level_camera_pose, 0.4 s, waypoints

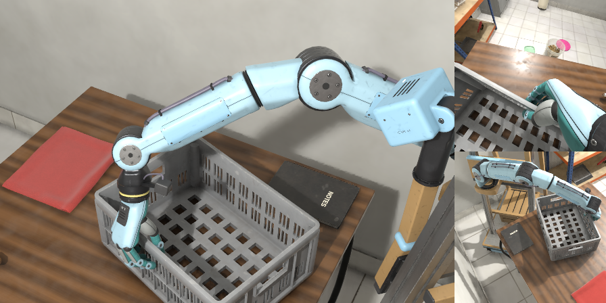R -130 1063 849, 47 88 3, -62 35 -70, 13, tips 15 37 124, 21 65 125, 4 65 126, -12 63 121, -28 58 109. Camera 1935, 1 67 74, 100 -2 0
R468766462547588503438535430013t500500500i500500500m500500500r500500500l500500500

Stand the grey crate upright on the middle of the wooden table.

R468766462547588503438536430004t500509498i500498500m500497499l500503500
